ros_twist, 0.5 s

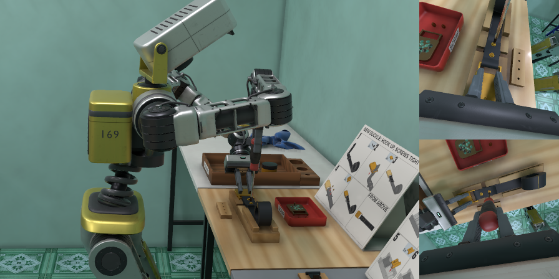R 370 129 1023, 0 1 -100, -6 -100 -1, 28. L 369 219 853, 1 -77 -64, -100 -1 0, 22. Base. Camera -74 -1634 1528, 16 95 -26, 99 -15 6

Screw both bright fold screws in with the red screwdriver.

right_twist: {linear: {x: 0.001, y: -0.001, z: -0.017}, angular: {x: 0.00, y: 0.00, z: 0.06}}
right_gripper: {position: 0.018}
left_twist: {linear: {x: 0.000, y: 0.000, z: 0.000}, angular: {x: 0.00, y: 0.00, z: 0.00}}
left_gripper: {position: 0.022}
cmd_vel: {linear: {x: 0.000, y: 0.000}, angular: {z: 0.000}}
